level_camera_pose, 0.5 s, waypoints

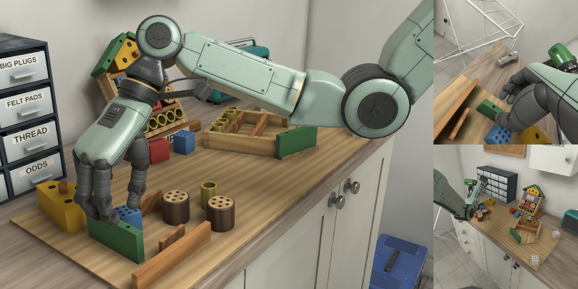R -148 371 609, 0 100 1, -62 1 -79, 29, tips 20 32 148, 31 80 150, 8 80 150, -13 48 80. Base. Camera 469, 0 40 92, 100 0 0
R463593402500600501438501421029t500500500i500500500m500500500r500500500 B500500500

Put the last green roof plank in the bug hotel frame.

R463603402500600500438500421029t500499500
